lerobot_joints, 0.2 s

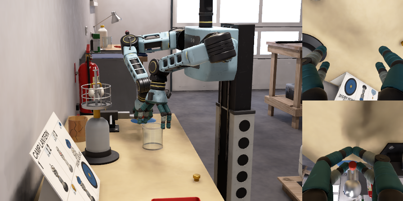R joints 87 16 -121 109 -96 91 -75, 314 -136 82, -8 -51 -85, 99 -15 0, 0, tips 18 -6 130, 19 7 130, -19 14 131, -19 -15 131. L joints 111 68 -127 136 -107 75 -163, 364 250 166, 13 10 -99, -60 80 0, 99, tips 19 58 131, 19 -57 131, -19 -57 132, -19 57 131. Torso joints 724. Base. Camera 783 1776 614, -25 -94 -22, -97 26 0
{"right_j1.pos": 87.1, "right_j2.pos": 15.9, "right_j3.pos": -121.2, "right_j4.pos": 109.4, "right_j5.pos": -96.1, "right_j6.pos": 91.3, "right_j7.pos": -75.4, "right_grip.pos": 0, "right_thumb_x.pos": 18.5, "right_thumb_y.pos": -6.5, "right_thumb_z.pos": 130.0, "right_index_x.pos": 18.6, "right_index_y.pos": 6.7, "right_index_z.pos": 130.0, "right_middle_x.pos": -18.6, "right_middle_y.pos": 14.3, "right_middle_z.pos": 131.3, "right_ring_x.pos": -18.6, "right_ring_y.pos": -14.7, "right_ring_z.pos": 131.2, "left_j1.pos": 111.0, "left_j2.pos": 67.6, "left_j3.pos": -127.2, "left_j4.pos": 136.2, "left_j5.pos": -107.3, "left_j6.pos": 74.8, "left_j7.pos": -162.9, "left_grip.pos": 88, "left_thumb_x.pos": 18.7, "left_thumb_y.pos": 57.6, "left_thumb_z.pos": 131.2, "left_index_x.pos": 18.6, "left_index_y.pos": -57.5, "left_index_z.pos": 131.2, "left_middle_x.pos": -18.6, "left_middle_y.pos": -57.4, "left_middle_z.pos": 131.5, "left_ring_x.pos": -18.6, "left_ring_y.pos": 57.5, "left_ring_z.pos": 131.1, "t1.pos": 723.9, "forward.pos": 0.0, "left.pos": 0.0, "turn_left.pos": 0.0}

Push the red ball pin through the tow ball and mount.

{"right_j1.pos": 87.4, "right_j2.pos": 16.9, "right_j3.pos": -121.5, "right_j4.pos": 110.3, "right_j5.pos": -96.4, "right_j6.pos": 91.2, "right_j7.pos": -75.5, "right_grip.pos": 0, "right_thumb_x.pos": 18.5, "right_thumb_y.pos": -5.2, "right_thumb_z.pos": 129.6, "right_index_x.pos": 18.6, "right_index_y.pos": 3.5, "right_index_z.pos": 128.6, "right_middle_x.pos": -18.6, "right_middle_y.pos": 7.6, "right_middle_z.pos": 129.2, "right_ring_x.pos": -18.6, "right_ring_y.pos": -8.6, "right_ring_z.pos": 129.1, "left_j1.pos": 111.0, "left_j2.pos": 67.6, "left_j3.pos": -127.2, "left_j4.pos": 136.2, "left_j5.pos": -107.3, "left_j6.pos": 74.8, "left_j7.pos": -162.9, "left_grip.pos": 88, "left_thumb_x.pos": 18.7, "left_thumb_y.pos": 56.9, "left_thumb_z.pos": 131.2, "left_index_x.pos": 18.6, "left_index_y.pos": -56.9, "left_index_z.pos": 131.2, "left_middle_x.pos": -18.6, "left_middle_y.pos": -57.4, "left_middle_z.pos": 131.5, "left_ring_x.pos": -18.6, "left_ring_y.pos": 57.7, "left_ring_z.pos": 131.1, "t1.pos": 723.9, "forward.pos": -0.2, "left.pos": -0.1, "turn_left.pos": 0.0}
